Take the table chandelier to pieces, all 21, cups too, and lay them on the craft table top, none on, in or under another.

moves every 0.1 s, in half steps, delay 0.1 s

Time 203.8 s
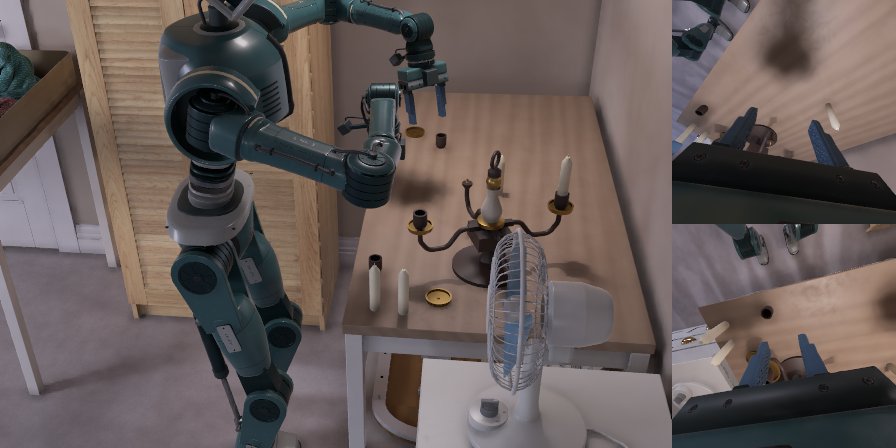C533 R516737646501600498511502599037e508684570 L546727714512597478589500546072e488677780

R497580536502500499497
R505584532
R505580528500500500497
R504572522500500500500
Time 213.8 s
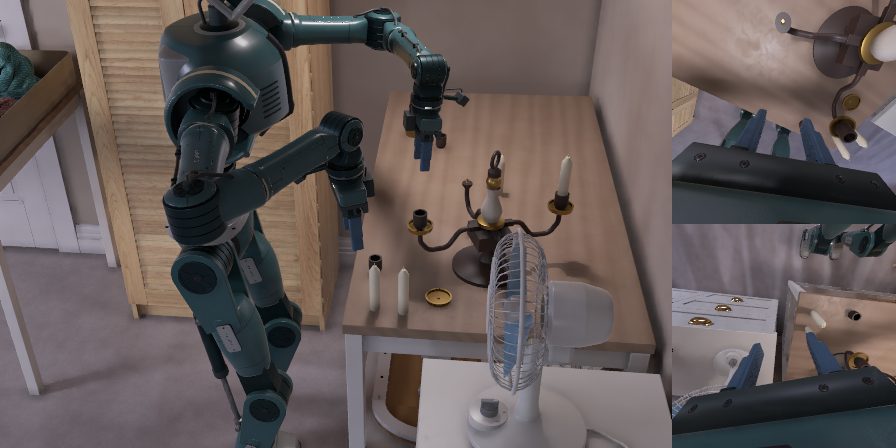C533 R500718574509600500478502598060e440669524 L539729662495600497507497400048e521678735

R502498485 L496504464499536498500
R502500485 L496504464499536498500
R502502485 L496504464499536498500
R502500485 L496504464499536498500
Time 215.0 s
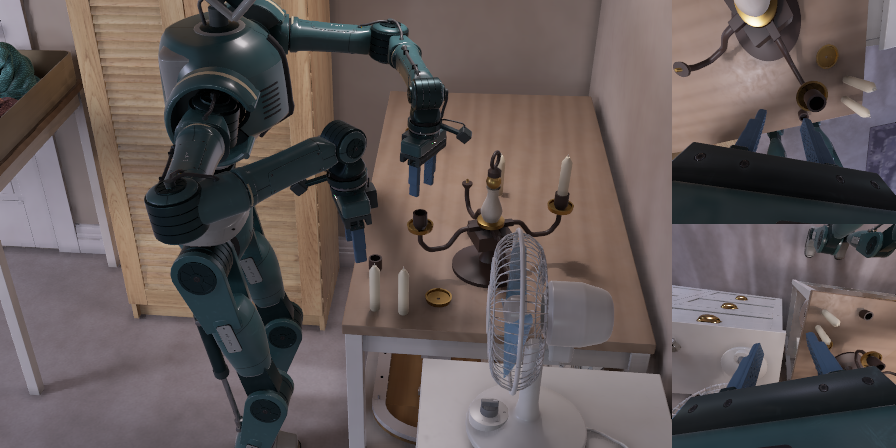C533 R502718565509600500478502597060e435669524 L537732641498600499439498421048e523678714

R501502489500498500500 L498504476499524498500
R501500489 L498504476500522500500
R502500491 L498504478500520500500
R500500492 L499504480499518498500
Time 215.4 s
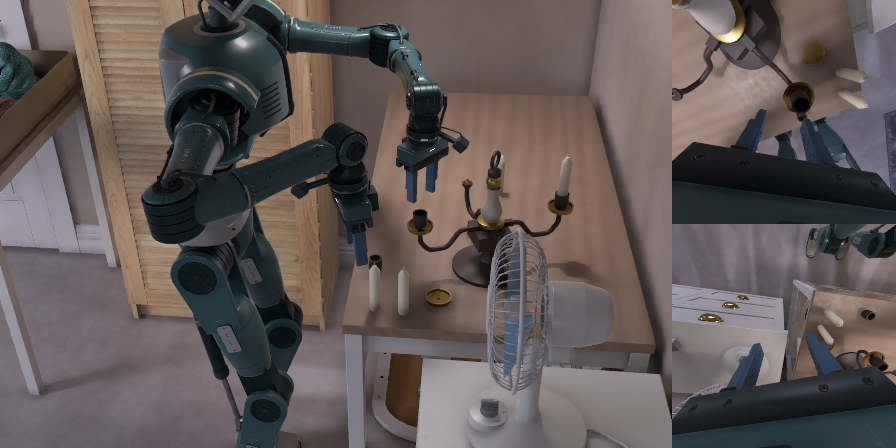C533 R502718563509600500477502597060e433669524 L537733635499600499425498434048e523678708

R500500492 L499502482499518498500
R500500492 L500502484499516498500
R500500494 L498502486499514498500
R500500494 L499502488500512500500
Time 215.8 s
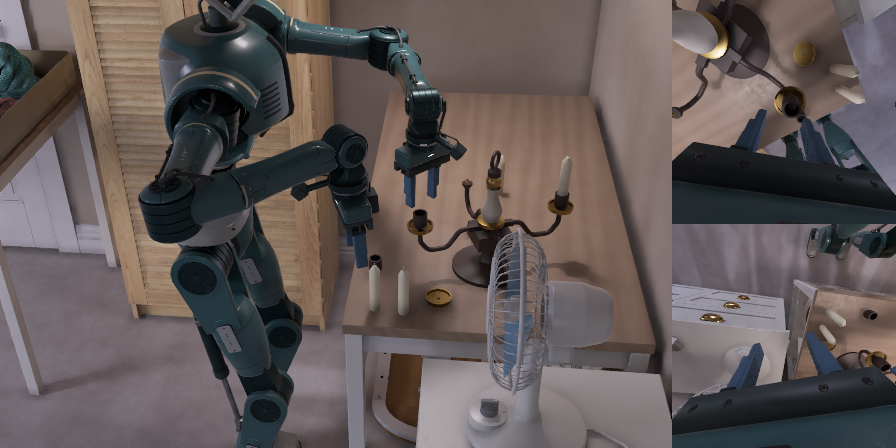C533 R502718561509600500477502597060e432668524 L537733631500600499418499442048e522678705

L499502490500510500500
R499500498 L499502490500508500500
R499500498 L500502492500508500500
L500500494500506500500
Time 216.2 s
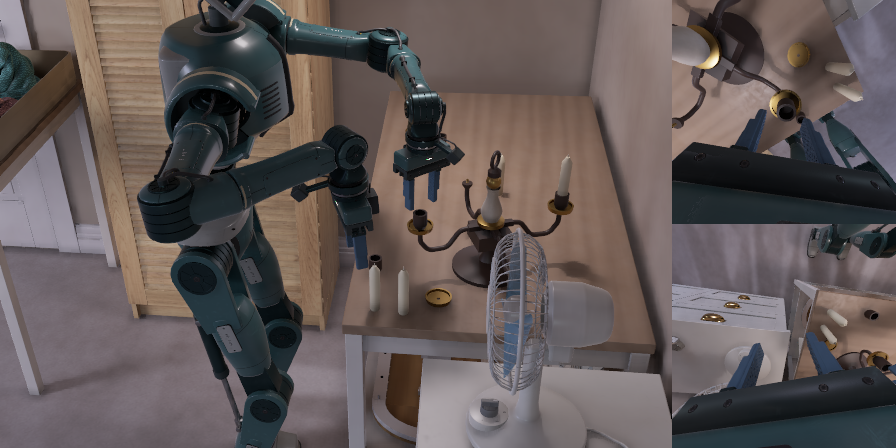C533 R502718560509600500477502597060e432668524 L537734629500600499414499449048e522678702

R501500498 L499500496499504498500
L499500498
hold
hold
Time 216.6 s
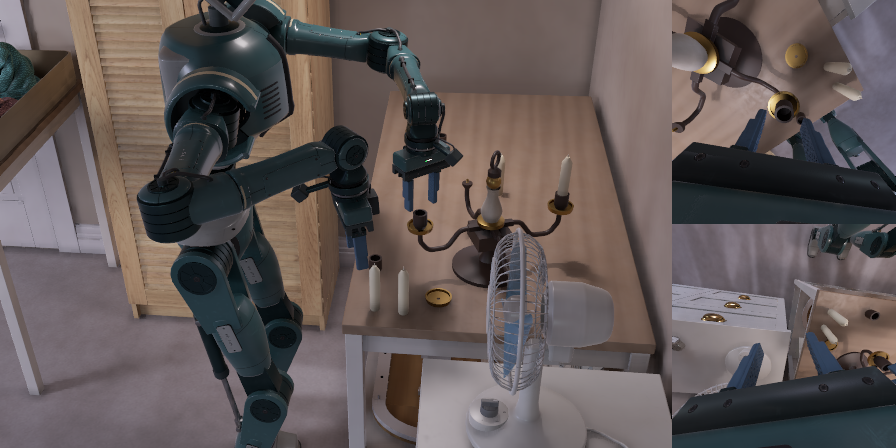C533 R502718560509600500477502597060e432668524 L537734628500600499413500451048e522678702

L498514501
L496528501
L494538502
L496540501
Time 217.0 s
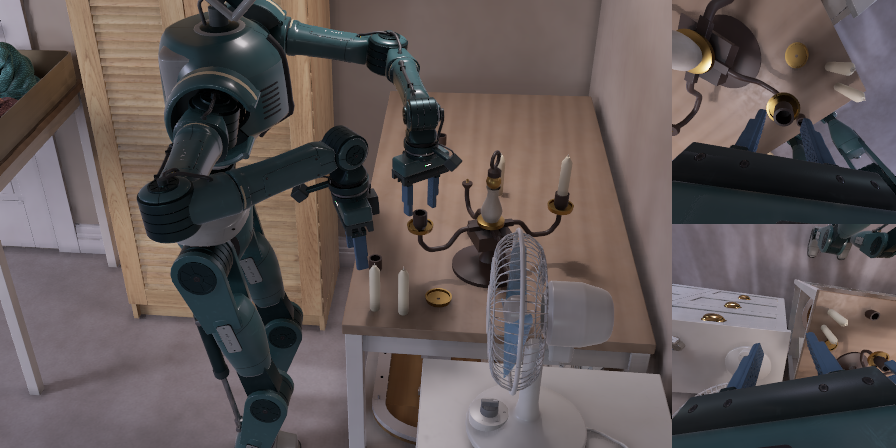C533 R502718560509600500477502597060e432668524 L536737628500600499413500451048e522680702

L496534499
L496526499
L498514499
hold
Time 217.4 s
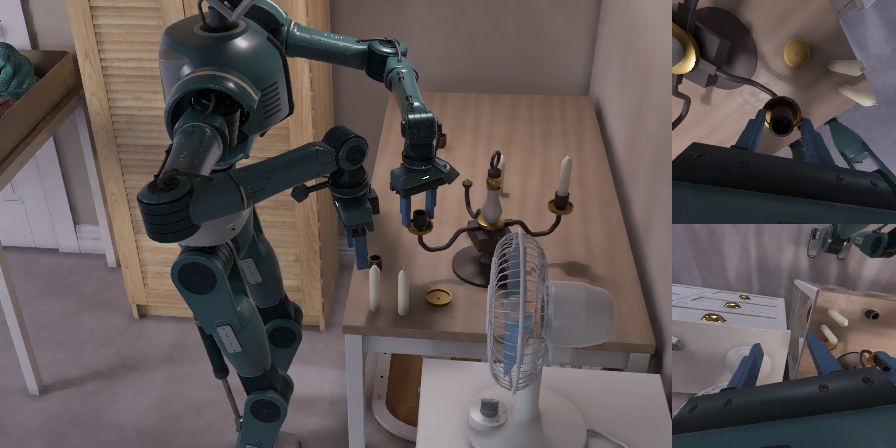C533 R502718560509600500477502597060e432668524 L535744628500600499413500451048e521684702

hold
hold
L500500500500500500496
hold
L500500500500500500496
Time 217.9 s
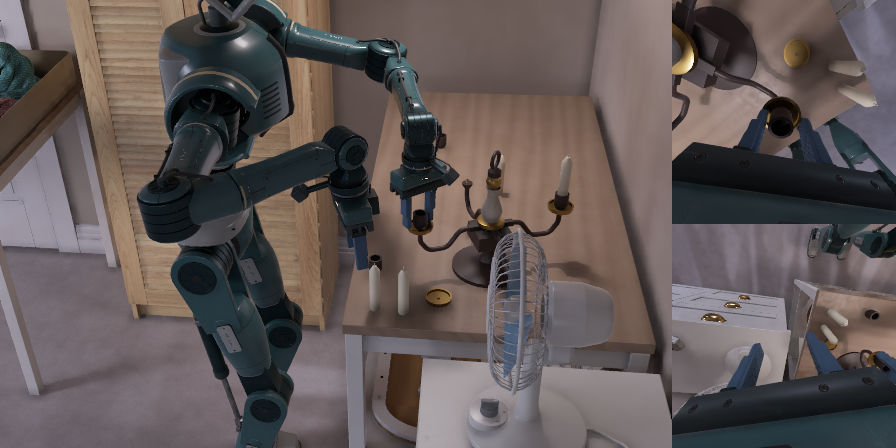C533 R502718560509600500477502597060e432668524 L535744628500600499413500451044e521684701

hold
L500500500500500500496
hold
L498500501501500502496
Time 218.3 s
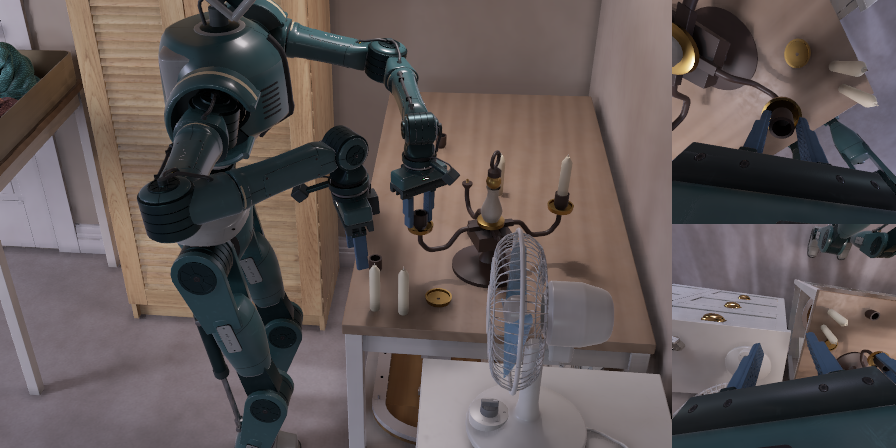C533 R502718560509600500477502597060e432668524 L535744628500600499413500451037e521684701

hold
L496500499500500500496
hold
L493500498499502502496
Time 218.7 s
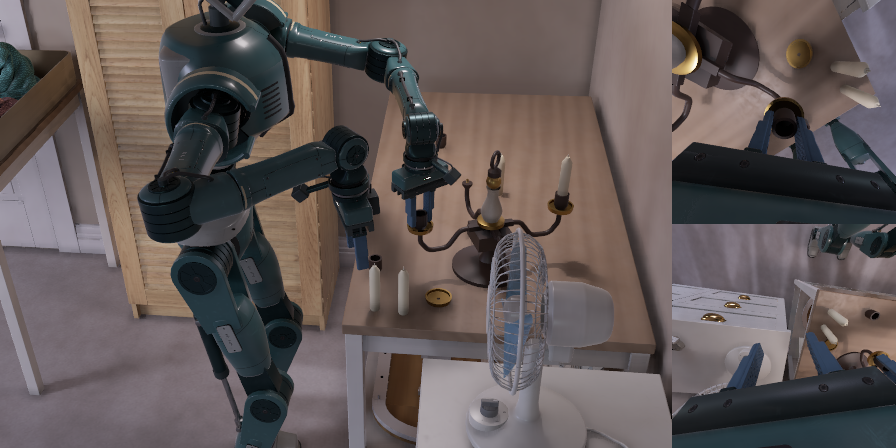C533 R502718560509600500477502597060e432668524 L536744629501600499413501450029e521684702

hold
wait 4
L495500495499484502500e499494498
L495498495499462502500
L495500497499436502500
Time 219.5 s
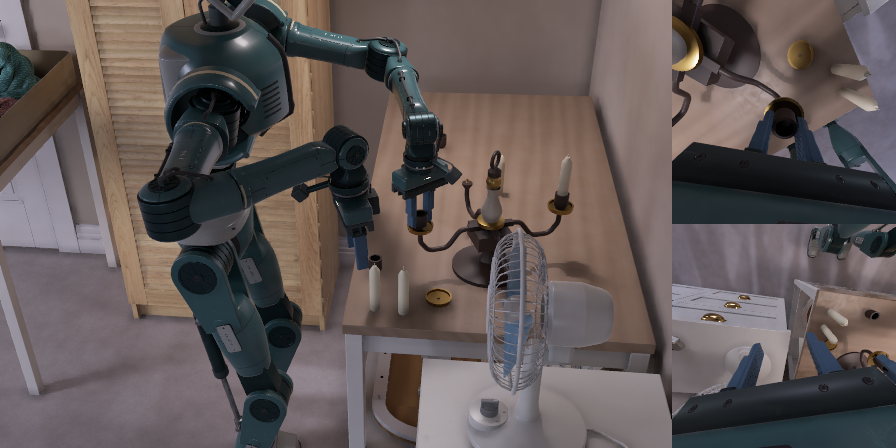C533 R502718560509600500477502597060e432668524 L536744629501600499420500440029e521683701

L494500500499416502500
L496500499501402502500
L496500499501396502500
L498500499500392500500e499508498
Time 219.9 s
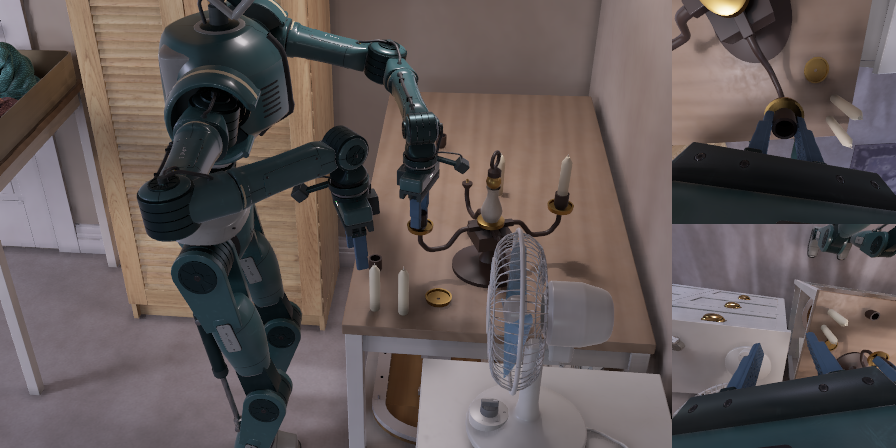C533 R502718560509600500477502597060e432668524 L535744629501600499474500403029e521685701

L496500499500390500500e500506500
L496500501501392502500e498508501
L496500501501394502500
L496500501501394502500
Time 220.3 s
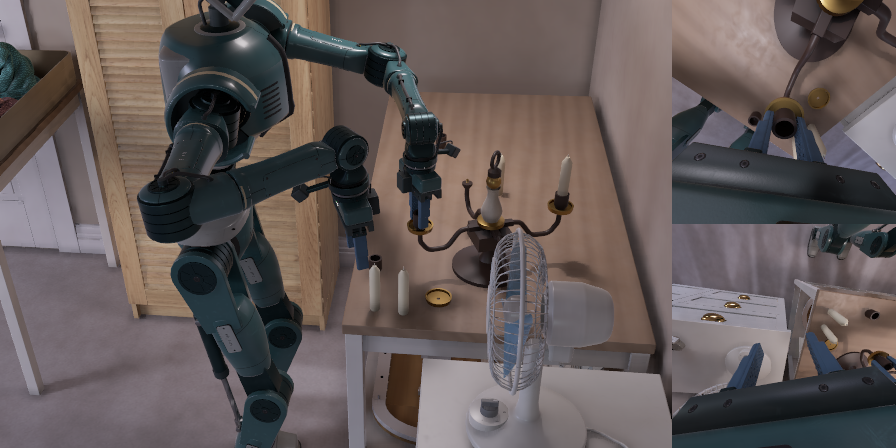C533 R502718560509600500477502597060e432668524 L535744628502600500551499414029e520687702

L496500501501394502500
L496500501501394502500
R498500501 L496500501501394504500e497510497
L494502502501394504500e497510497
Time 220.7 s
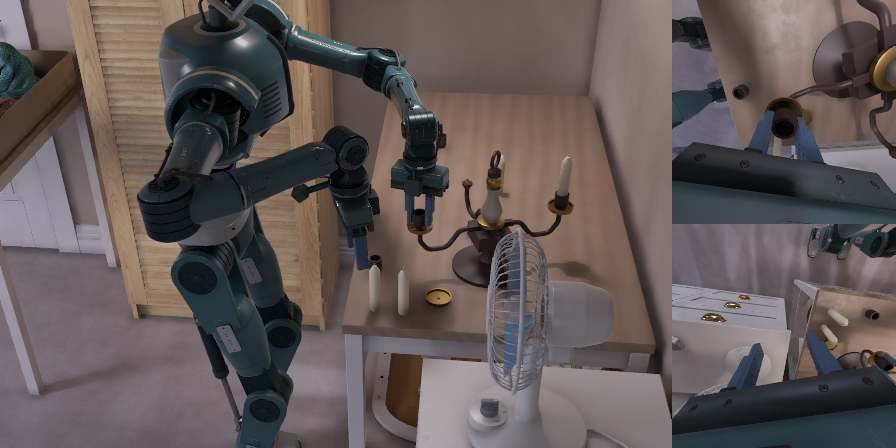C533 R502718560509600500477502597060e432668524 L535744628502600500597498474029e520690702

L494502502501392504500e495514497
L494502500501392504500e493518498
R500500500499500498500 L492502500499394504500e493518496
L492502500499392504500e493518498
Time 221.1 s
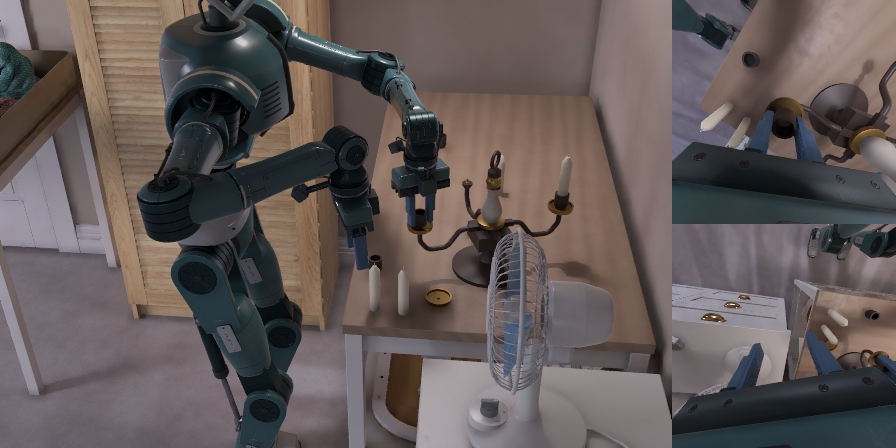C533 R502718560509600500477502597060e432668524 L535744627502600501587498550029e519693701

L491502498499392504500
L491502498499394504500
L491502498499396502500
L491502498499394502500
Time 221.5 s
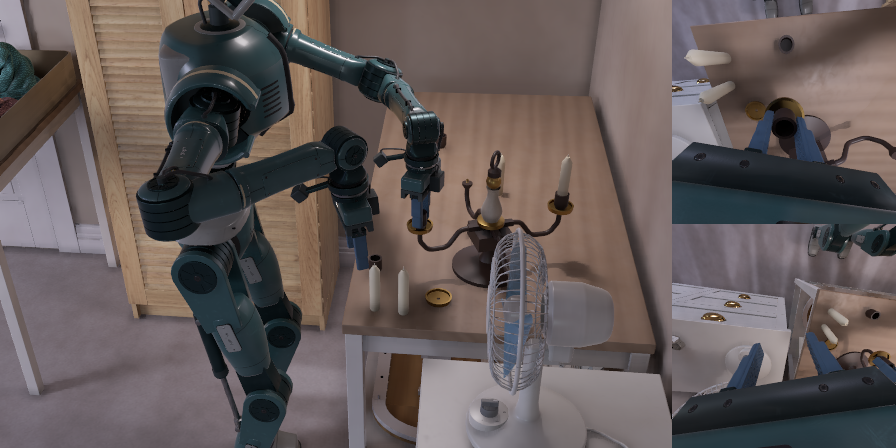C533 R502718560509600500477502597060e431668524 L536744627501600501526499596029e517696701

L491500496499392502500e492518494
L491500496499392502500e492518494
L491500496499394504506e490520492
L489500499499396504500e489522491
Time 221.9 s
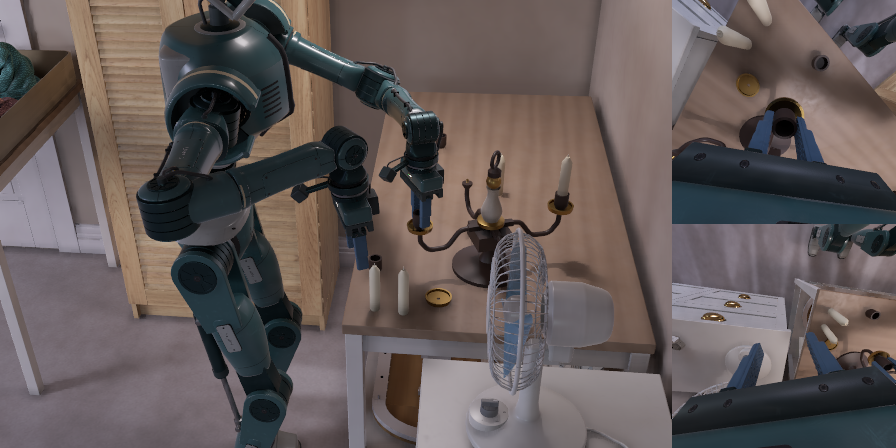C533 R502718560509600500477502597060e431668524 L537744627500600500450500587029e516700700

L489500499499396502500e487522491
L491500496501406502500e487522491
L491500496501420504500e489518489
L491502496499442504500
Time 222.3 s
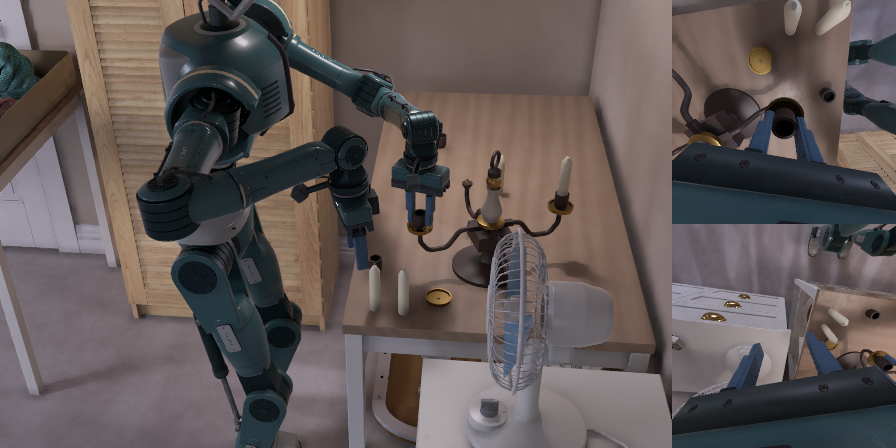C533 R502718560509600500477502597060e431668524 L537744628501600500409501541029e514703699

L493502496499462504500
L493502498499482504500
hold
hold
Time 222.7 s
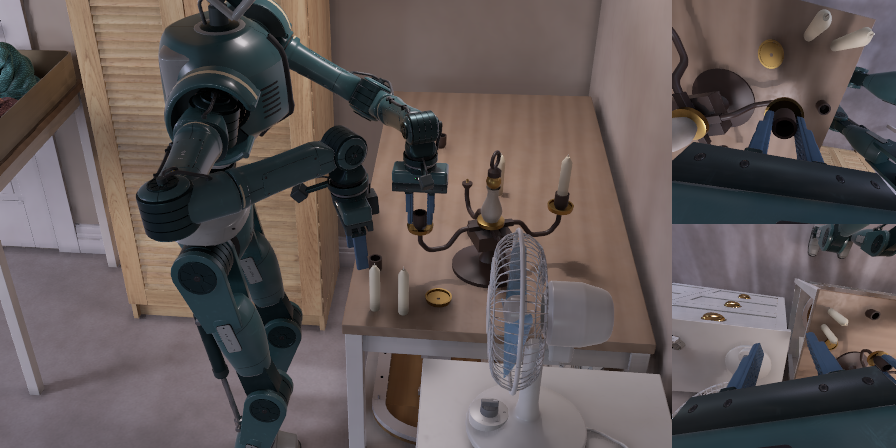C533 R502718560510600500477502597060e431668524 L537744628501600499402501518029e513705698

L493502498501500504515
L493500498501500504513
hold
hold
